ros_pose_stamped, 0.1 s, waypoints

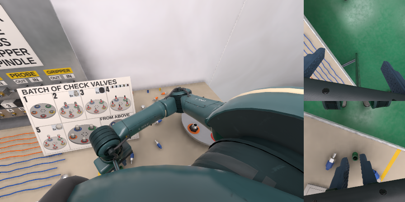R 283 -24 41, 0 0 -100, -17 98 0, 22. L 237 424 265, 0 0 -100, -42 91 0, 110. Base. Head -34 45. Camera 97 -46 535, 59 -40 -70, -56 -83 0
right_pose: {position: {x: 0.2825, y: -0.0243, z: 0.0414}, orientation: {x: 0.087, y: -0.996, z: 0.000, w: 0.001}}
right_gripper: {position: 0.0222}
left_pose: {position: {x: 0.2370, y: 0.4241, z: 0.2650}, orientation: {x: 0.216, y: -0.976, z: 0.001, w: 0.000}}
left_gripper: {position: 0.1100}
base: {forward: 0.0000, left: 0.0000, turn_left: 0.000}
head: {pan: -0.599, tilt: 0.780}

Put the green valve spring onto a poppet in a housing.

right_pose: {position: {x: 0.2826, y: -0.0243, z: 0.0403}, orientation: {x: 0.087, y: -0.996, z: -0.001, w: 0.001}}
left_pose: {position: {x: 0.2374, y: 0.4232, z: 0.2648}, orientation: {x: 0.209, y: -0.978, z: -0.001, w: -0.001}}
base: {forward: 0.0001, left: 0.0002, turn_left: 0.000}
head: {pan: -0.586, tilt: 0.780}
